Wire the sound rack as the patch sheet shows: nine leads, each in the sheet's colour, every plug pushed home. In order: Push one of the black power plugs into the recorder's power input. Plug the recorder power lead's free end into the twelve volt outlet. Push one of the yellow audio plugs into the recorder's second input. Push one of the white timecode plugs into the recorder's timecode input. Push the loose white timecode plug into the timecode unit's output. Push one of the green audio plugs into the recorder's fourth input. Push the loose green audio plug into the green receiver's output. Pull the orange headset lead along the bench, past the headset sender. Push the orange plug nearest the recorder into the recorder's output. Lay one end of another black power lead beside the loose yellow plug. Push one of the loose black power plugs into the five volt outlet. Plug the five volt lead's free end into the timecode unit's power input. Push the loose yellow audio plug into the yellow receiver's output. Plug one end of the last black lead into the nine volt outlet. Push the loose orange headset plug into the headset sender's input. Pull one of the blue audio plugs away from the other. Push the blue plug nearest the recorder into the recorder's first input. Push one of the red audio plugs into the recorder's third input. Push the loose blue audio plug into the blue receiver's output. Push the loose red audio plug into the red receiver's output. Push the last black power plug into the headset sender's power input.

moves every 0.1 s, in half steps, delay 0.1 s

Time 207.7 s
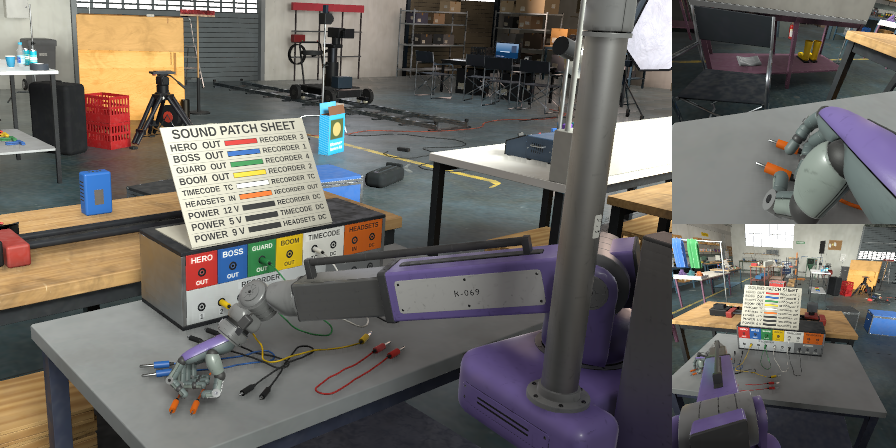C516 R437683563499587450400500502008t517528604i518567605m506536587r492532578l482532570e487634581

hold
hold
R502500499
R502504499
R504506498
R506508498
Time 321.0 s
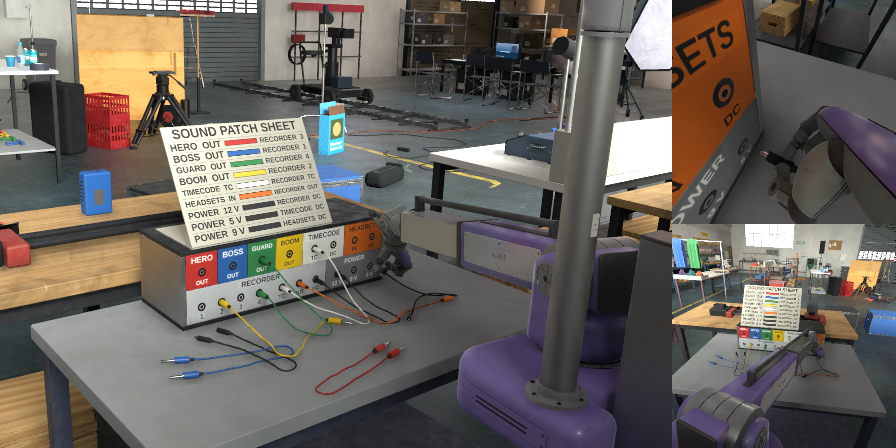C516 R536675734453586522573524564000t518538605i519556604m507532570r492529564l483531557e550623679

R494500511
hold
R501496497501500502500
hold
hold
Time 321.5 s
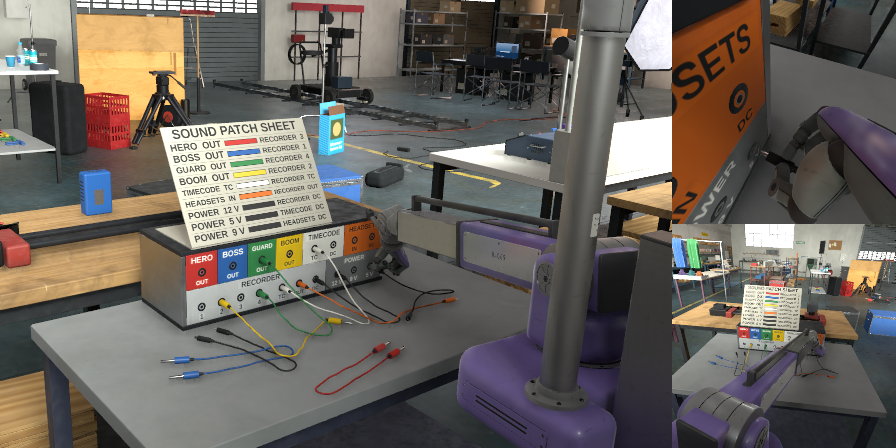C516 R535675735453585522573524564000t518538605i519556604m507532570r492529564l483531557e549623680

hold
hold
R502498499
hold
hold
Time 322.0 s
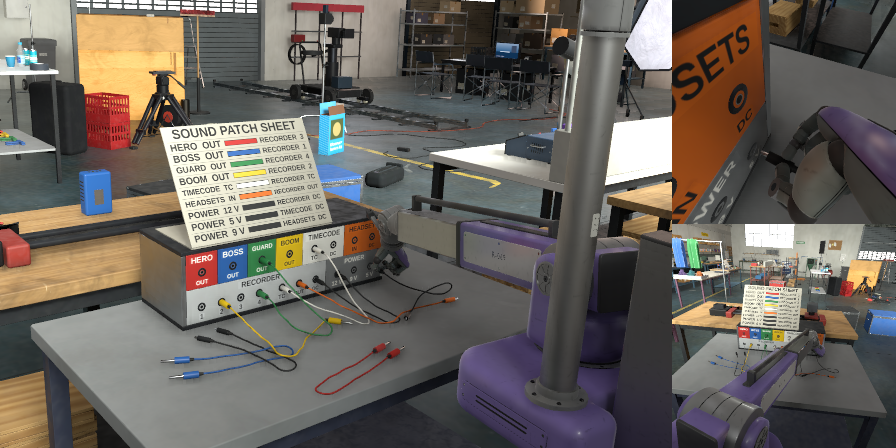C516 R535675735453585522573524564000t518538605i519556604m507532570r492529564l483531557e549623680

Rt501517485
hold
R498496501499498498500
R495496504497498497500
R493496505494498496500
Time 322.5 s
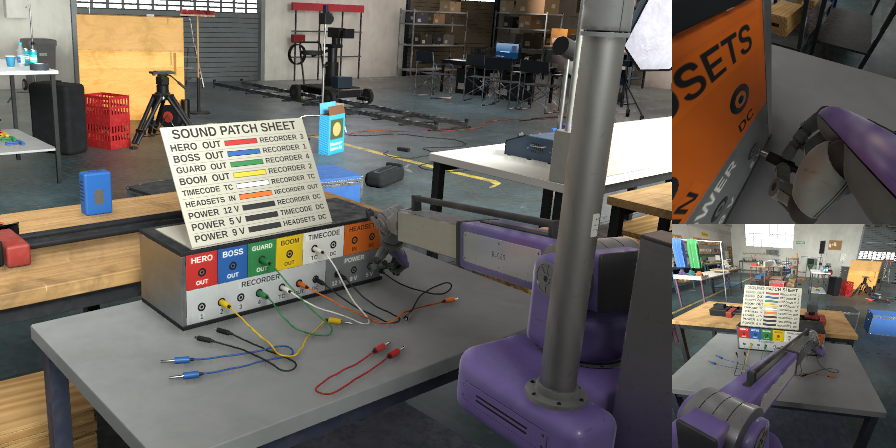C516 R534675736453586521573524564000t518538604i519557604m507532570r492529564l483531557e549623681

R495498504494498496500
R497496503
R500496500499498498500
hold
R502498499
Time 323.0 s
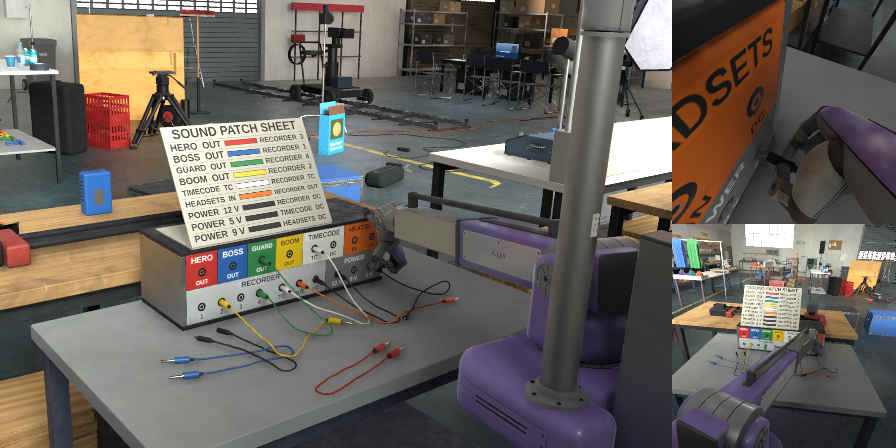C516 R533675737455588518572524565000t518538604i519557604m507532570r492529564l483531557e547622683

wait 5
R501496497
hold
hold
hold
R500498500
R499498503
R499498503
R499498503
R497498503
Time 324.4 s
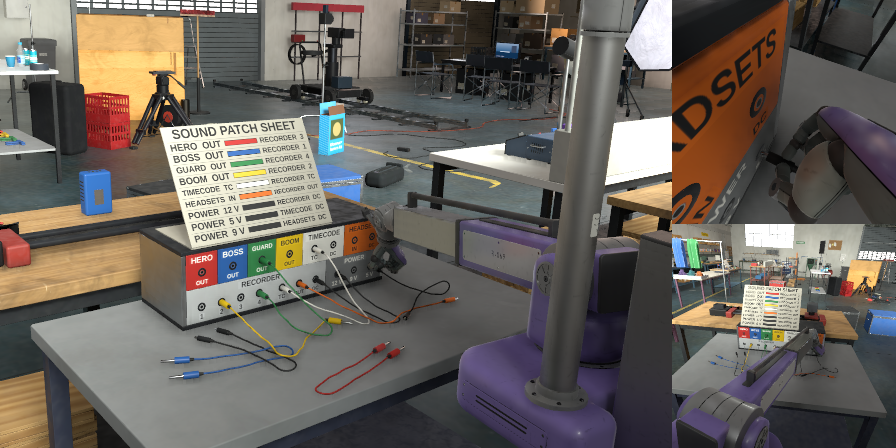C516 R533675737455588518572524565000t518538605i519557604m507532570r492529564l483531557e547622684

R497498503
R496498502
R501498497
hold
hold
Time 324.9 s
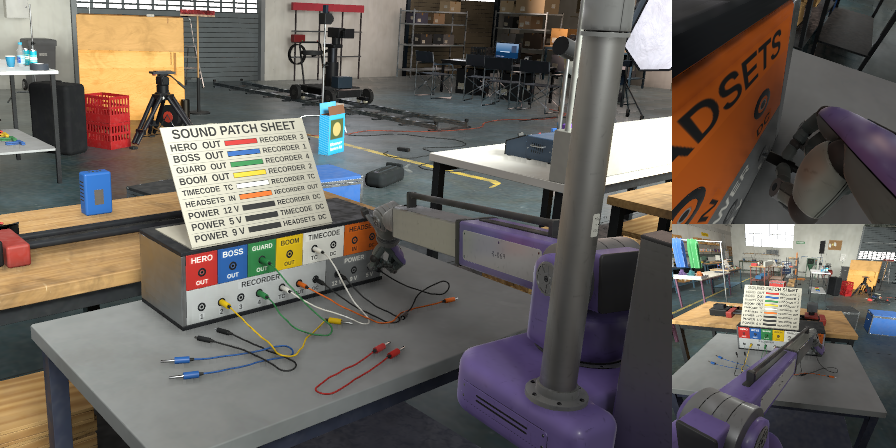C516 R533675737455588518572524565000t518538604i519557604m507532570r492529564l483531557e546622684

hold
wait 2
Rt502520482i503484490
R498496501i503483489
R497496503t502520481
R494496507
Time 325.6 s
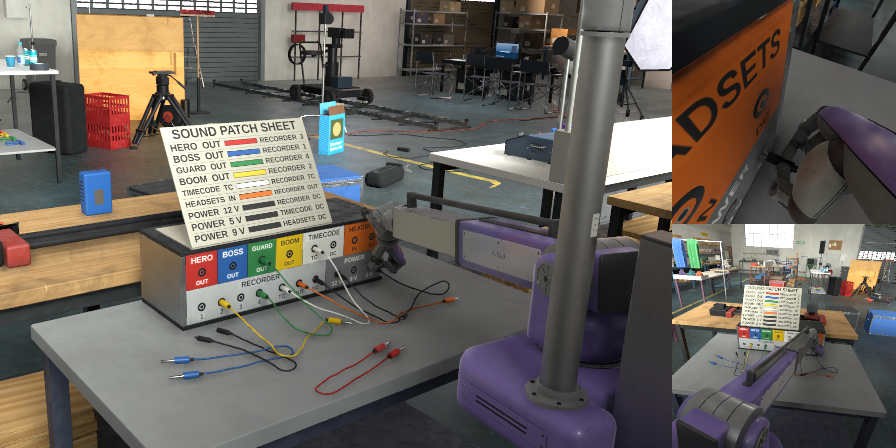C516 R533675738455588518573524565000t517538604i520557604m507532570r492529564l483531557e546622685

R492498508i503483488
R491498508
R491498508
R489498511
R492498512
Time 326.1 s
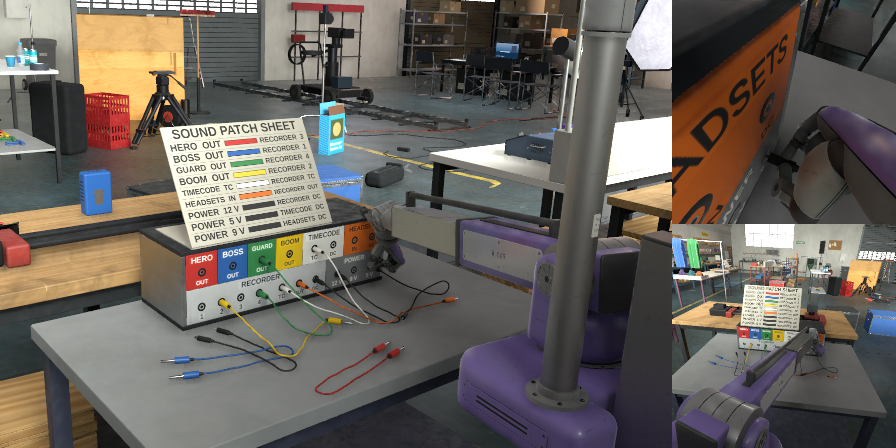C516 R532675739455588518573524564000t515539604i519557604m507532570r492529564l483531557e545622686

R493500509
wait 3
R494500507
hold
R493500509
R491500510
hold
Rt506518486i505481484
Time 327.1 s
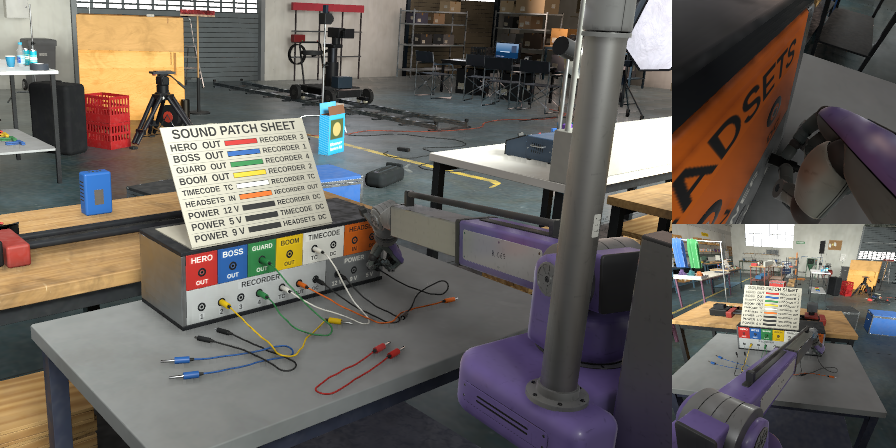C516 R531675739455588518573524564000t514539604i519557604m507532570r492529564l483531557e545622687

hold
hold
R496502506
R498502501t504515491i503485490r500500499
R500502500t501506497i501495497
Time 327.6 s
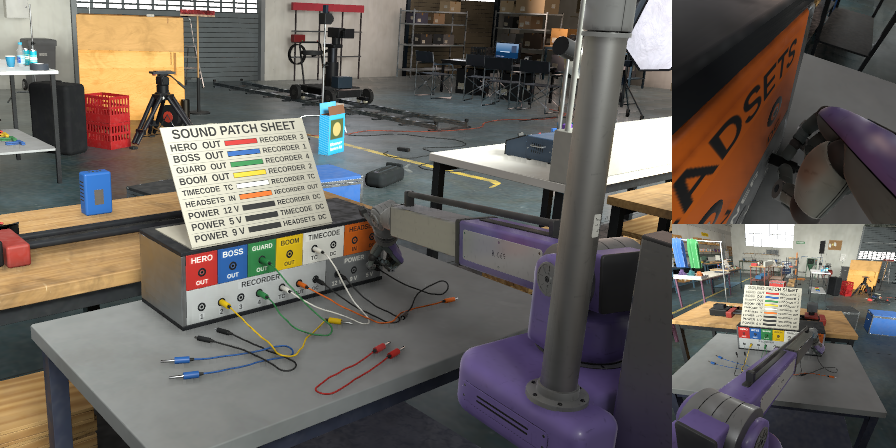C516 R531675739455587518573524565000t515538604i519557604m507532570r492529564l483531557e545622686

Rt499500500i500501500r499500500
Rt499500500r499500500
R498500501t500499500i500502501r500500499
Rr500500499
Rt500497499i499503501
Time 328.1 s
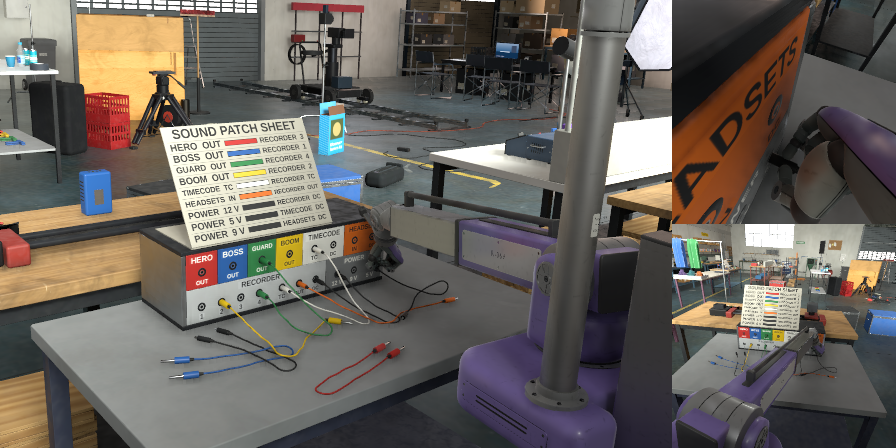C516 R531675739455588518572524565000t515537604i519559604m507532570r492529564l483531557e545622686

Rt500493501i498507502m500501505r500500503l500500504
Rt502490501i498510502m500502509r500499505l500500505
Rt502494501i499507501m499502511r500502509l500501509
Rt502499499i500502500m499502506l500501505
Ri500499499m500501503r500501504
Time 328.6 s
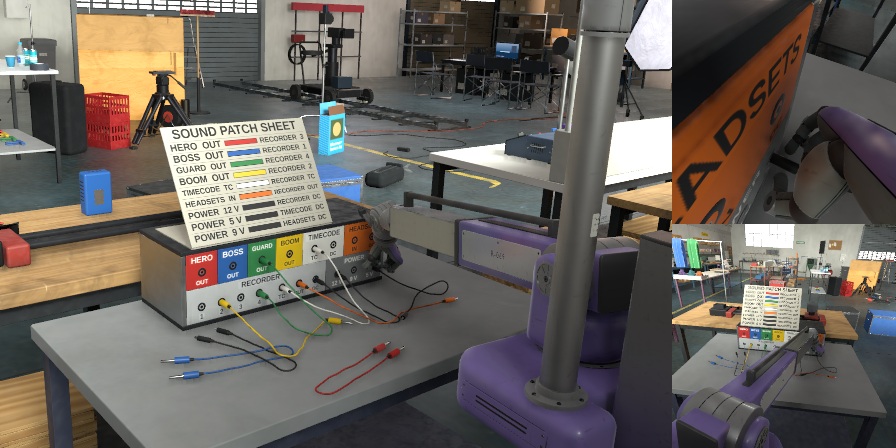C516 R531675740455588518572524565008t517528605i517568606m506534581r492530573l482531564e545622687

Rm500501503r500501503l500500505
Rm500501503r499501504l500501506
Rm500501503
Rm500501503
hold
Rm500501502
R503494497
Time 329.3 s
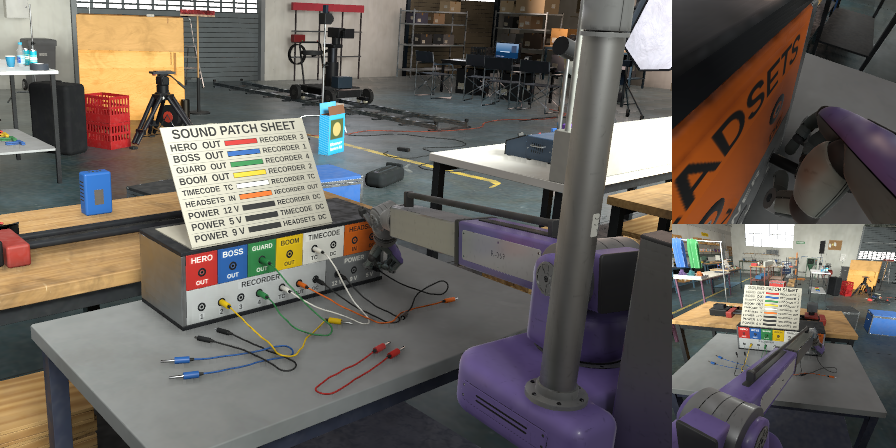C516 R531675740455588518572524565007t517529604i518567605m506536586r491531578l482532570e545622686

R507486491m500500501
R513476479
R520472470
R521474463502496499500
R521480463503490497500
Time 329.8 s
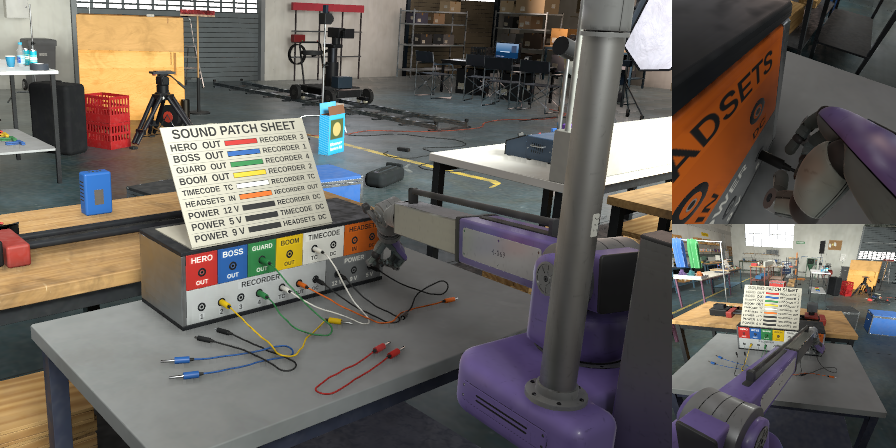C516 R534670734455588518572523565007t517529604i518567605m507536586r491531578l482532570e548618681

R522482454506480493500
R526484439507472491500
R528484423510468487500
R526488417510466487500
R521492428509464490500
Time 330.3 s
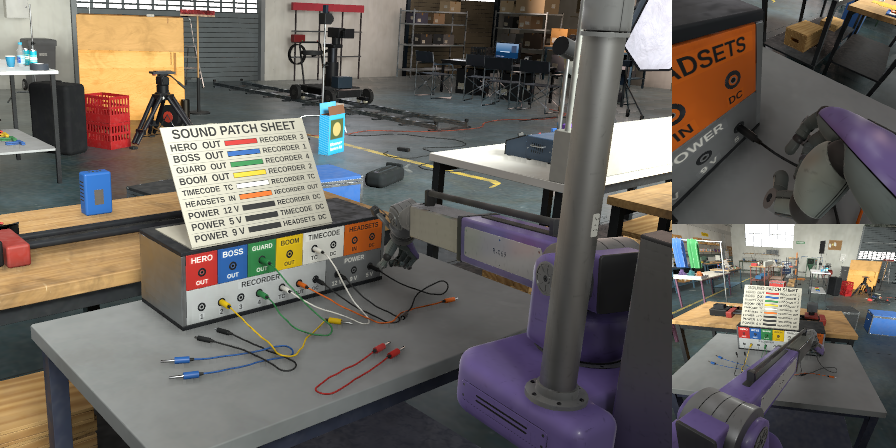C516 R540667718459590514556512582007t517529604i518567605m507536586r491531578l482532570e557616663

R514496451507462495500
R507498471504460500500t500498500i500501500
R507500480503460501500
R509500481501460502500
R508500479503460501500
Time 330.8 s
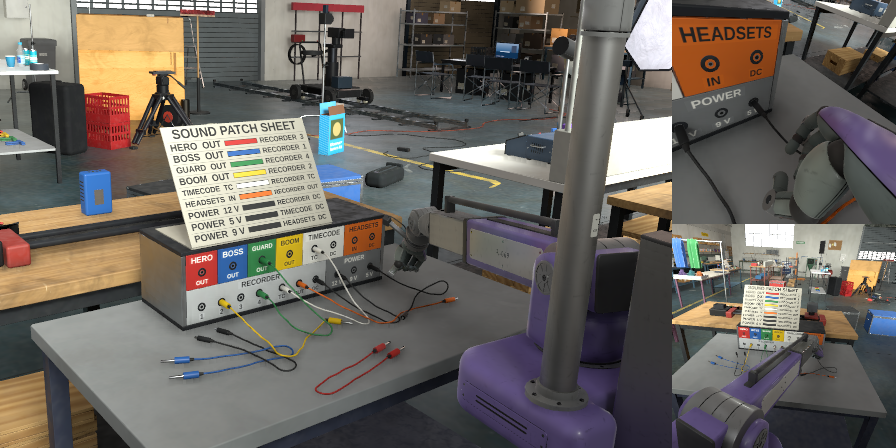C516 R543667709458591504526508596009t517527604i518568605m507536586r491531578l482532570e567617656

R508502479503458501500
R508502477503458501500
R508502477503460501500
R506504478503460501500
R506506478503460501500
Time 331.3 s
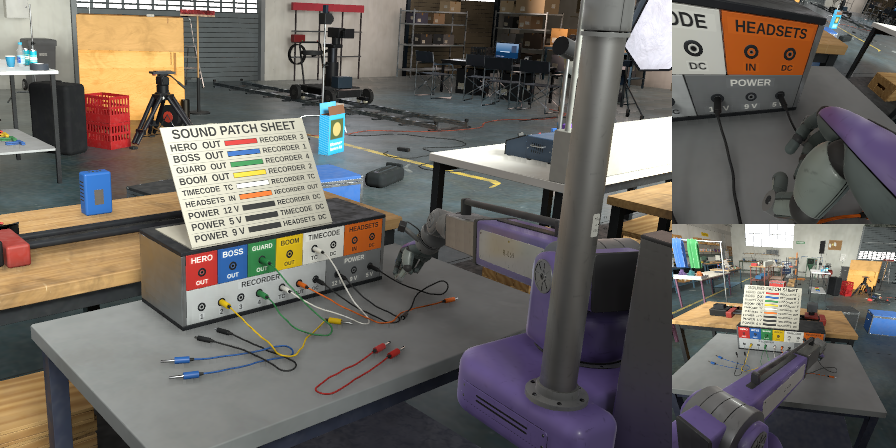C516 R544668704459591492491505599010t517527604i518568605m507536586r491531578l482532570e577618656

R505506476503458501500
R505506476503460501500
R506504478503460501500
R506504478503460501500
R508502477502460499500
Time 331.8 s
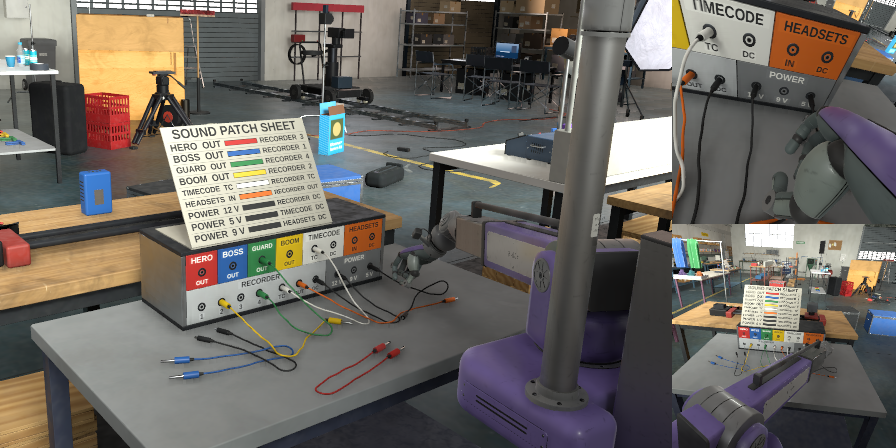C516 R545670697464591480457503590010t517527604i518568605m507536586r491531578l482532570e583621660

R506504478500460500500
R504504479501460502500
R505504481503458501500
R507504482503458501500
R506504484503460501500
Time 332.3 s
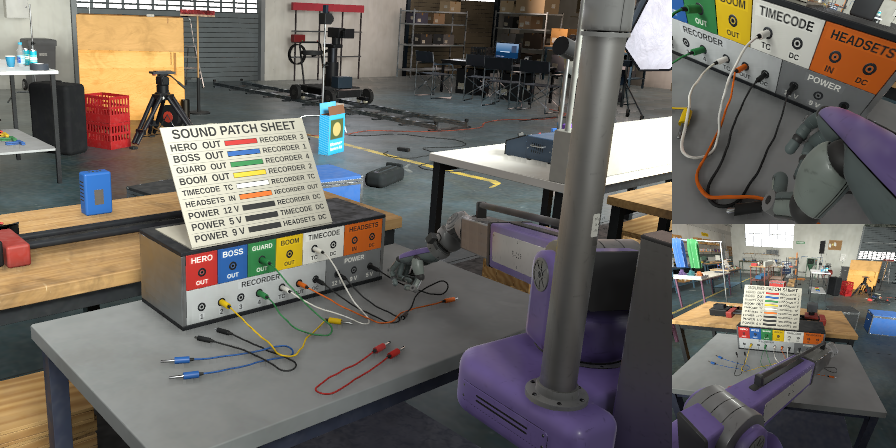C516 R547671692472592471428501570010t517527604i518568605m507536586r491531578l482532570e587622666

R504506485502462499500
R502508484502466499500
R504510479500474500500
R509520475500484500500
R512534473
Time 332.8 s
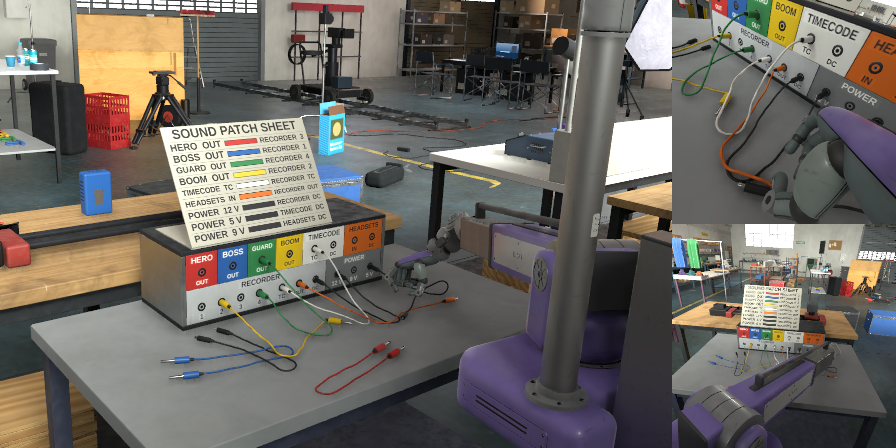C516 R548674687481592466413500549010t517527604i518568605m507536586r491531578l482532570e587625669

R511540476500498500500
R509534481
R506522489
R504510494
hold
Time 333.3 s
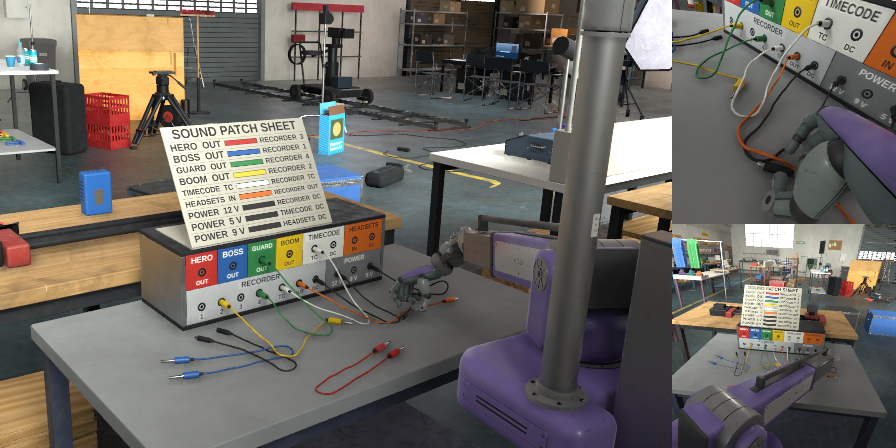C516 R550682683481592466412500548010t517527604i518568605m507536586r491531578l482532570e589631666

hold
R500498500
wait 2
R504500498500496500500
R507500501500490500500
R512502502500484500500
R511504500500484500500
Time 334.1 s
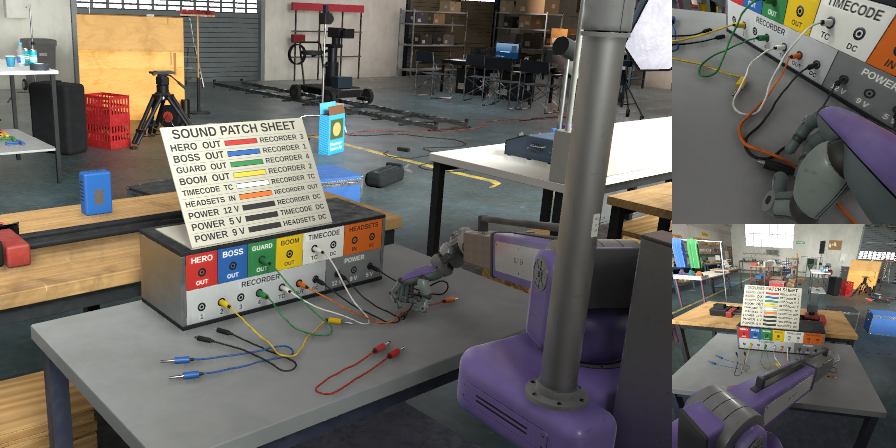C516 R551682683483592465410500544010t517527604i518568605m507536587r491531578l482532570e589631668

R509508496500486500500
R507508497500490500500
R506508498
R506506498
R508506494
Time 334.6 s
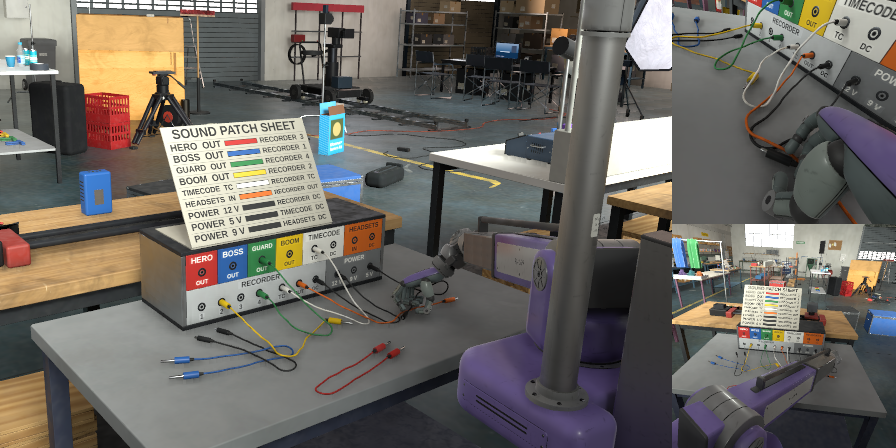C516 R553684683486592464407500536010t517527604i518568605m507536586r491531578l482532570e590633670

R510506493
R510506493
R509506496
R511506495500496500500
R511504495500494500500
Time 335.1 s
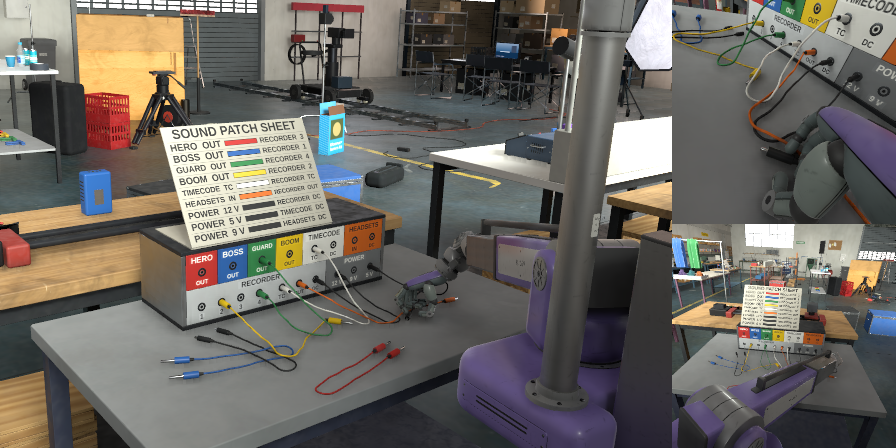C516 R555686682486592464407500536010t517527604i518568605m507536586r491531578l482532570e592635670

R511502495500492500500
R511500495500490500500
R511500495500490500500
R511498495500490500500
R511498495500492500500
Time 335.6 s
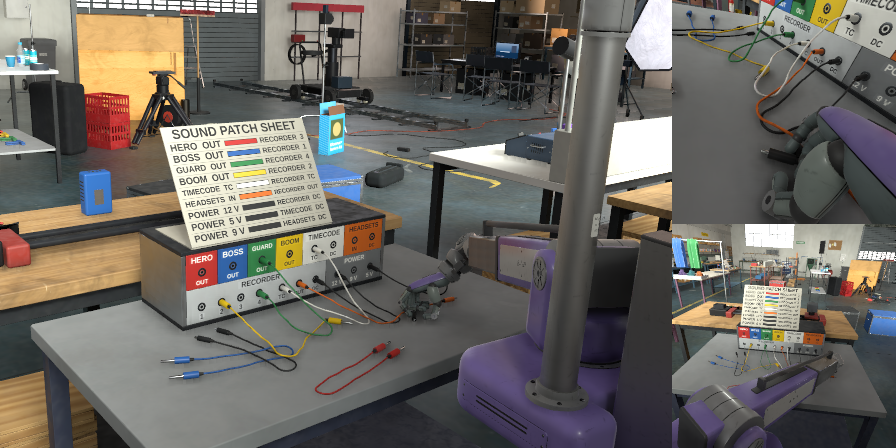C516 R558687681488592463404500529010t517527604i518568605m507536586r491531578l482532570e593635671

hold
hold
hold
R494498501498490501500
R490498502497484499500
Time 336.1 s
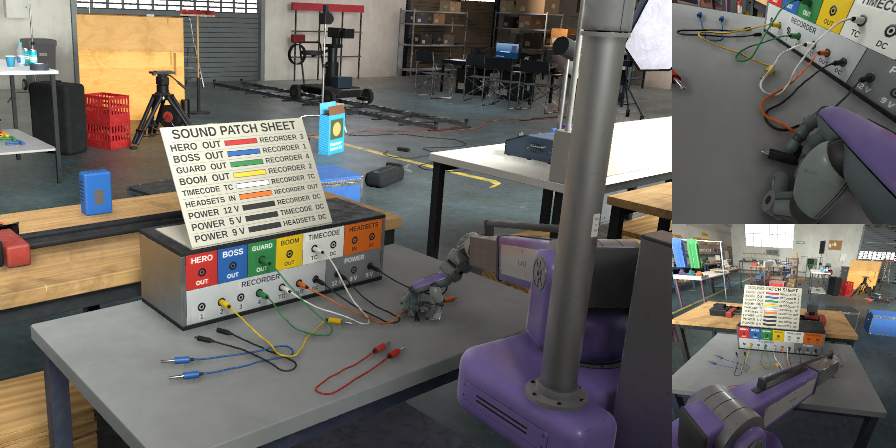C516 R559687681490592462403500526010t517527604i518568605m507536586r491531578l482532570e593636673

R493498503499488498500
hold
R499498498
hold
hold
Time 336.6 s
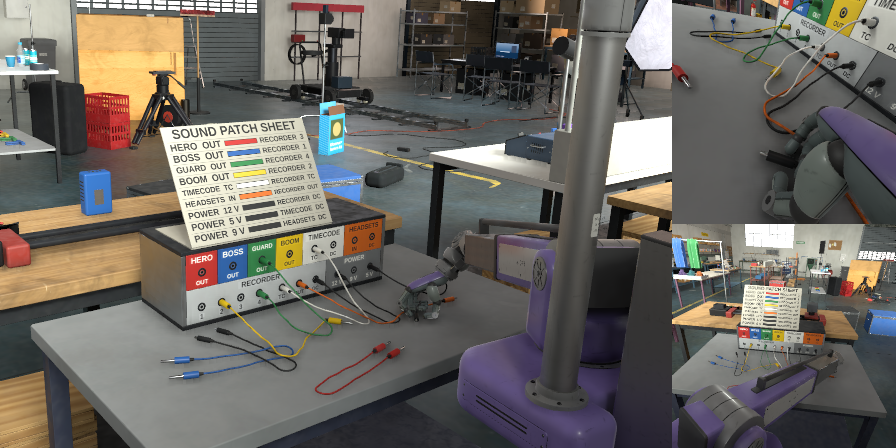C516 R557687681493592461402500519010t517527604i518568605m507536586r491531578l482532570e591635675

hold
Rt500502500i500498500
Rt500505500i500495500
hold
Ri501495499
Rt500502500i501495499
Ri501495499
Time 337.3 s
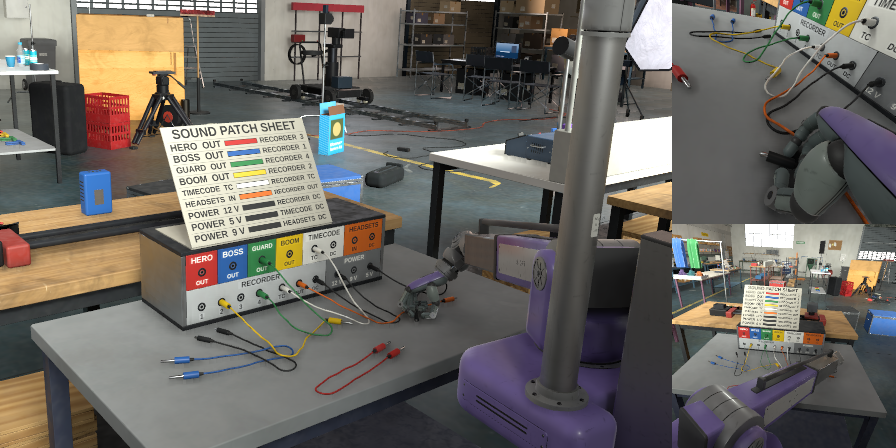C516 R557687681493592461402500519001t517532604i519562605m507536586r491531578l482532570e591635675

Rt500502500i500495499
Rt500503500i500495499
Rt500504500i500495499
Rt500501499i500498499
Rt501504497i501496497m500499497r501499496l501500498
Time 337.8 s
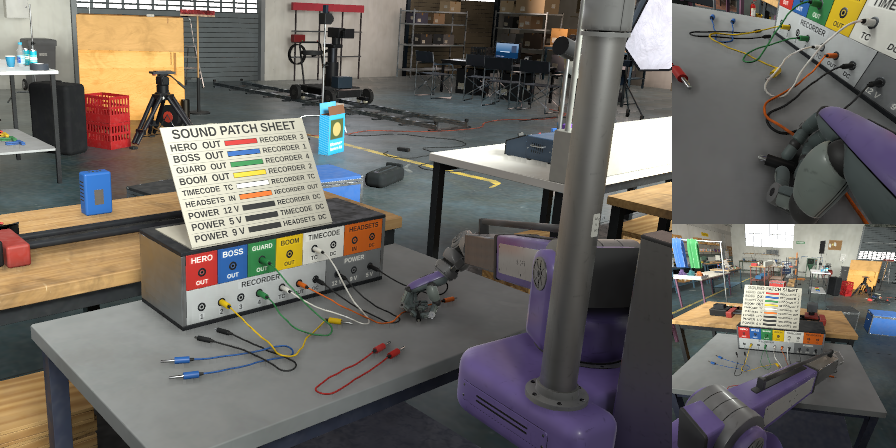C516 R557687681493592461402500519000t517534605i519557604m507536586r491531578l482532570e591635675

R500502500m500498496l501499496
Rt501505497i501495497m500498496r500499496l502499496
Rt500504498m500498496r500499496l501499496
R501500497m500498496r500499496l501499496
Rm500499496r500499496l501499496
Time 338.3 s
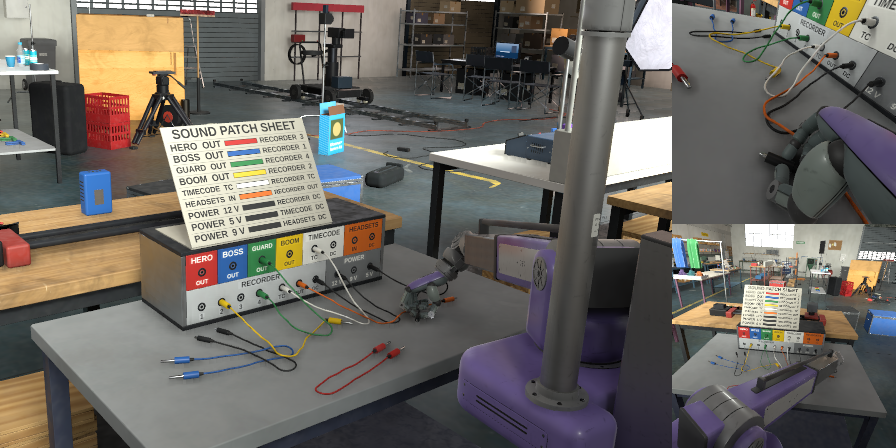C516 R557687681493592461402500519000t518536604i519557603m507533581r492530573l483531564e591636675

Rm500499496r500499496l501500497
Rm500499496r500499496
hold
Rm500500497r500500496l500500499
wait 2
R500496500500502500500t500508495i502492495r500501498
R499492498501506502500t501513492i503487492
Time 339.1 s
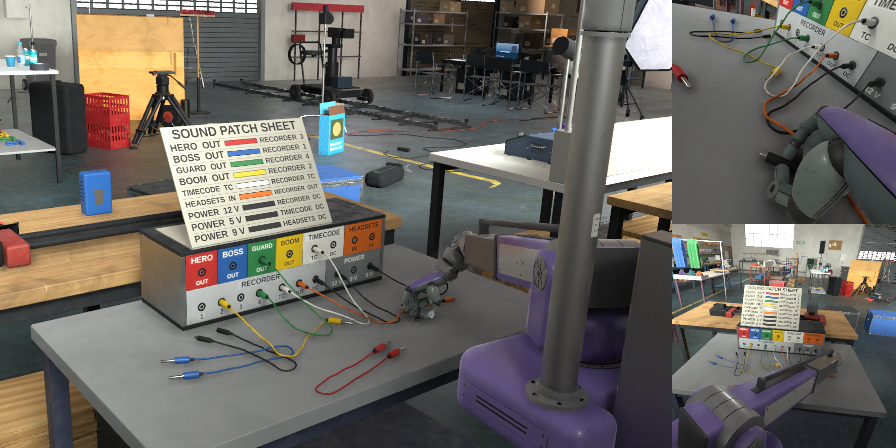C516 R557687681493592461402500519000t518536605i520557603m507532574r492529567l483531559e591635675

R497486499501508502500t501516489i503485489m500500498r500500497
R497482499500510500500t502517489m500500497r500500496l501500499
R494480501500510500500i503485490m500500497
R492480501500512500500
R492482501500514500500l500501500
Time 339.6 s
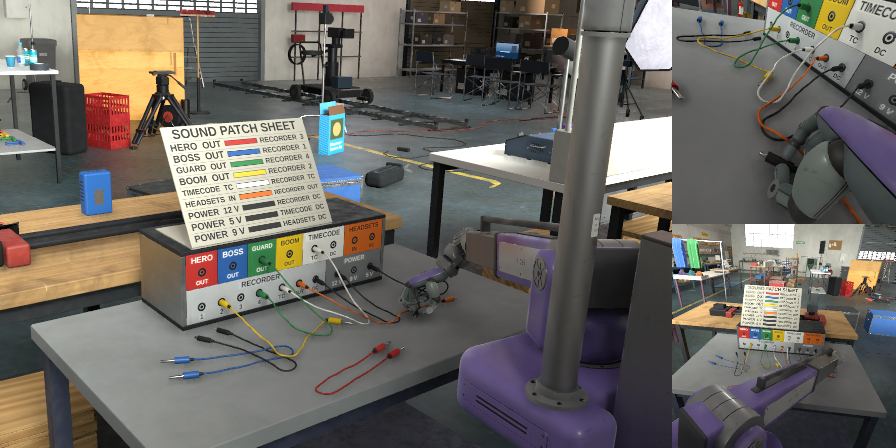C516 R556683682489592462404500528000t518536605i520555603m507532571r492529565l483530557e591632672

R494484501500514500500
R496486500502518499500
R494486501500524500500
R490484502500530500500
R488482503500534500500
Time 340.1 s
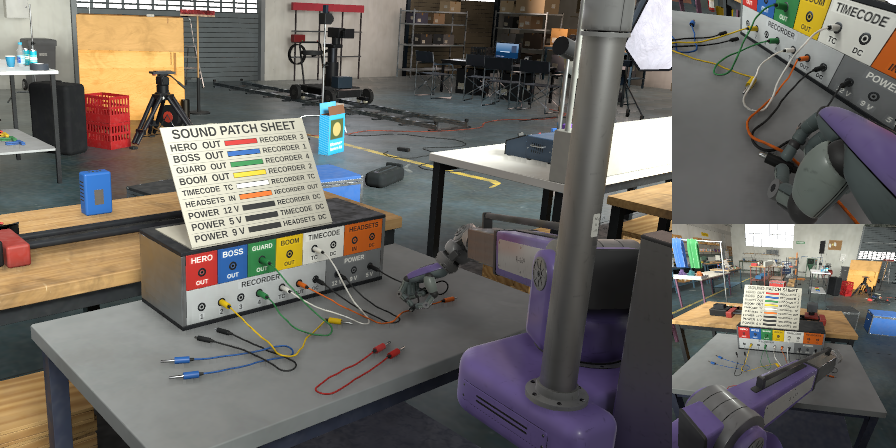C516 R554679682483592464411501545000t518537605i520555603m507532571r492529564l483531557e591629667

R486478504500536500500
R486476504499536498500
R485476506499536498500
R483476507500536500500
R480478509500536500500
